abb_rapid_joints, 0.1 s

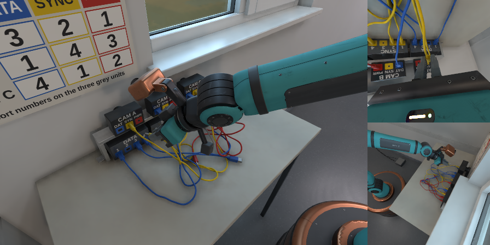R joints -55 2 112 -22 21 29, 511 595 131, 52 51 -69, -69 72 1, 11. Camera 131 655 506, 70 -26 -66, -37 -93 -3
MoveAbsJ [-55.2,2.0,112.4,-22.5,20.9,29.2], vmax, fine, tool0;
g_MoveTo 10.7;

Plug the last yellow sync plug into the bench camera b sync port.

MoveAbsJ [-54.5,2.0,111.0,-43.8,30.4,59.9], vmax, fine, tool0;
g_MoveTo 0.0;
